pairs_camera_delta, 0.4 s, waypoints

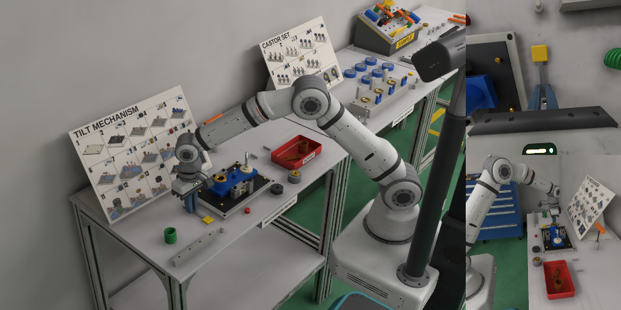R -128 163 1641, 0 82 57, -68 42 -61, 9. Camera 1081, 0 -82 -57

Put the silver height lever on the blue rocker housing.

position x=+15 y=-48 z=-21 rotation rx=+0.0 ry=+0.0 rz=+0.0 grip=-9
